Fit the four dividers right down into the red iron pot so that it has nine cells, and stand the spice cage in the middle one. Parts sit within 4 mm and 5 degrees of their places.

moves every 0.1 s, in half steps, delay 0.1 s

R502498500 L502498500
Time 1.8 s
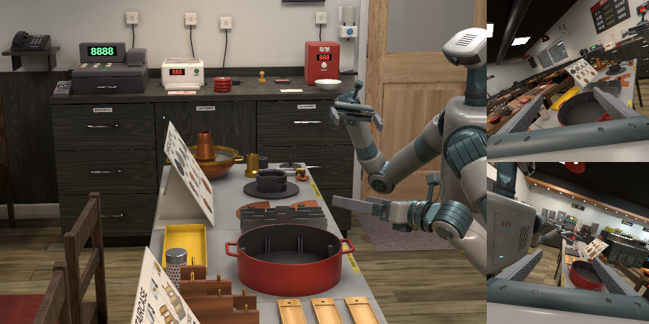C514 R590610791500507400401486499128e628679873 L566625656428507569569525569128e677677612

B499503500
B497509500
B495518500
B492528500
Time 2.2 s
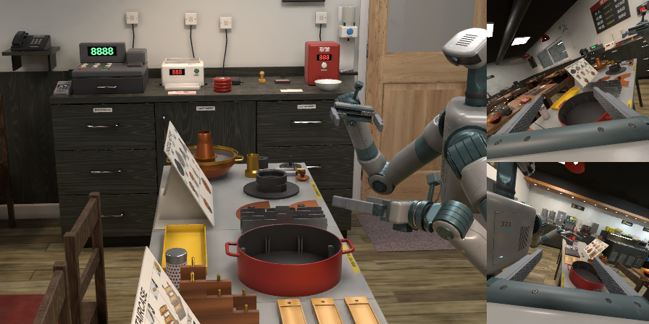C514 R590610788500507400401487499128e628679869 L566625653428507569568525569128e677677608

R502498494 B489537500
B487544500
B485551500
B483557500
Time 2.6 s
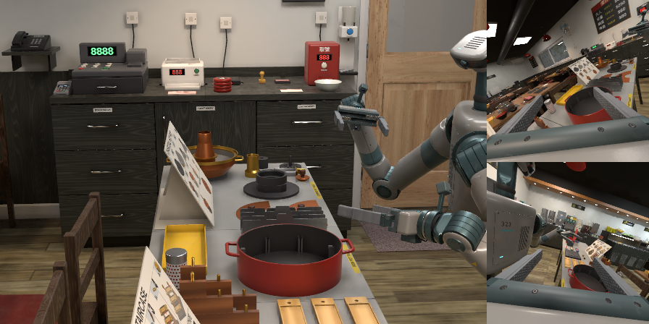C514 R592610772500507400401486499128e630679856 L567625636428507569568525569128e678677595

B482561501
B481564501
B480566500
B480567500
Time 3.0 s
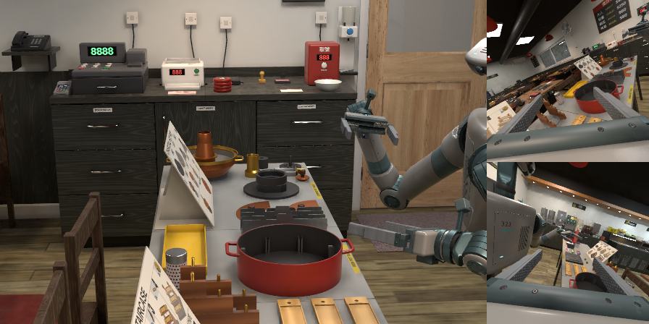C514 R594610740500507400401487499128e633679822 L570625604428507569568524569128e682677561

B481566500
B482564500
B482560501
B483555501
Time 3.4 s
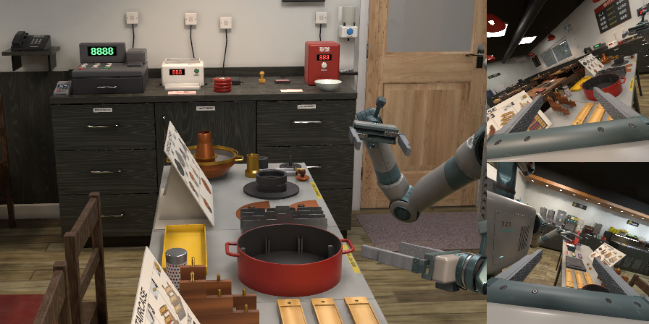C514 R596610711500507400401487499128e635679793 L572626575428507569568524569128e684677532

B485550500
B488543500
B490535500
B492526500
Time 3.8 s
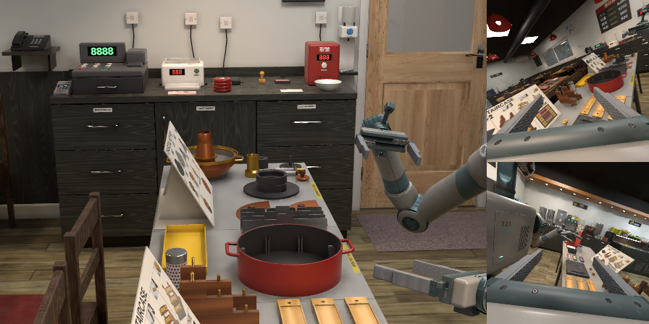C514 R598610691500507400401487499128e636679774 L574626555428507569568524569128e686677512

B495517500
B498508500
hold
hold
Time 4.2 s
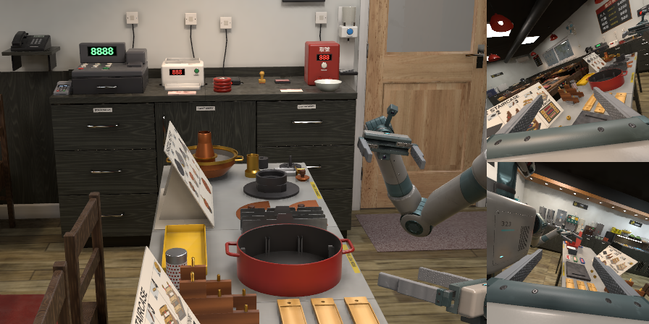C514 R599610687500507400401487499128e637679769 L575625551428507569568524569128e686677507

hold
hold
hold
hold
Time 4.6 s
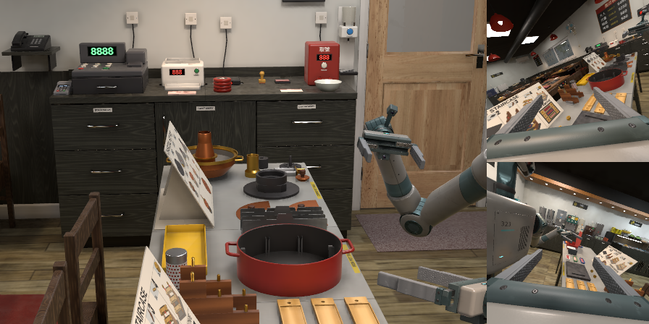C514 R599610687500507400401487499128e637679769 L575625551428507569568524569128e686677507

hold
R489506516502508498495
R477516531504518494486
R460526552506528490500
R449534566509536486491
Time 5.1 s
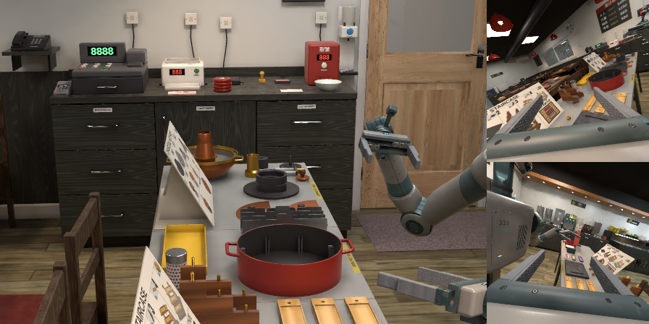C514 R596611690495509401401488504114e641678772 L575625551428507569568524569128e686677507

R441538576511540484500
R439540580511544484490
R437542582513544484500
R437542582513544484491
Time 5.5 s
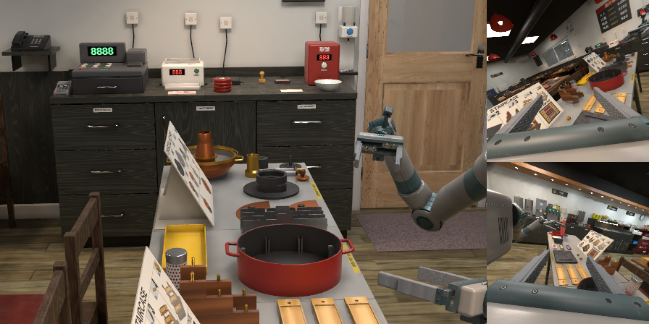C514 R587617700476515404403495524095e650677777 L575625551428507569568524569128e686677507

R439542582513544484500
R439542584511544484491e545484526
R441542584511544484500e541484524
R441542584511544484491e533482521
